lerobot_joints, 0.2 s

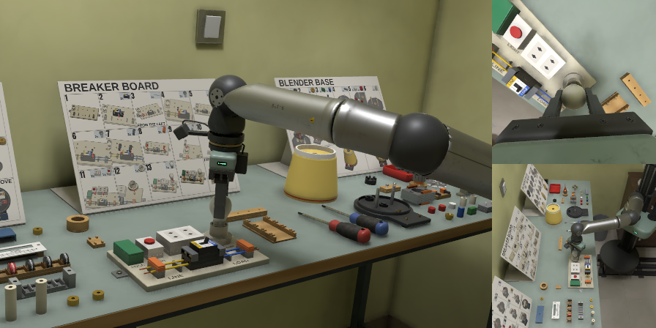R joints -26 71 -80 61 -112 -91 145, 701 -47 81, 0 -1 -100, 2 -100 1, 43. Torso joints 416. Camera 601 1122 500, 5 -96 -27, -99 -7 9
{"j1.pos": -25.9, "j2.pos": 70.9, "j3.pos": -80.0, "j4.pos": 60.9, "j5.pos": -112.0, "j6.pos": -90.5, "j7.pos": 145.2, "grip.pos": 39, "t1.pos": 416.2}

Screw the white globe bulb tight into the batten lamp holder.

{"j1.pos": -25.8, "j2.pos": 70.9, "j3.pos": -80.0, "j4.pos": 60.7, "j5.pos": -111.9, "j6.pos": -90.7, "j7.pos": 145.9, "grip.pos": 36, "t1.pos": 416.3}
